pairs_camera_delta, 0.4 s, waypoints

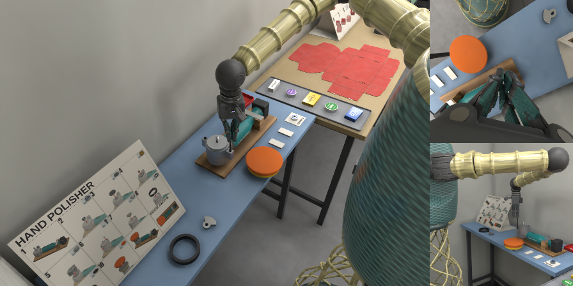R 53 -32 1066, 4 70 71, -99 12 -6, 4. Base. Camera 929, -4 -71 -71

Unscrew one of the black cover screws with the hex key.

position x=+2 y=+0 z=+1 rotation rx=-0.6 ry=-4.6 rz=-4.6 grip=-4
